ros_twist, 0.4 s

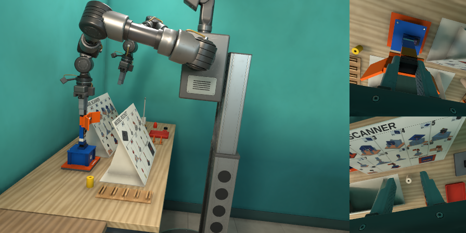R 477 -252 361, 21 1 -98, 1 -100 0, 42. L 553 112 257, 0 0 -100, 1 -100 0, 27. Base. Camera 120 1257 546, 2 -97 -23, -99 -4 10

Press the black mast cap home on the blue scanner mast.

right_twist: {linear: {x: 0.000, y: 0.000, z: 0.000}, angular: {x: 0.00, y: 0.00, z: 0.00}}
right_gripper: {position: 0.042}
left_twist: {linear: {x: 0.000, y: -0.001, z: -0.012}, angular: {x: 0.00, y: 0.00, z: 0.00}}
left_gripper: {position: 0.000}
cmd_vel: {linear: {x: 0.000, y: 0.000}, angular: {z: 0.000}}
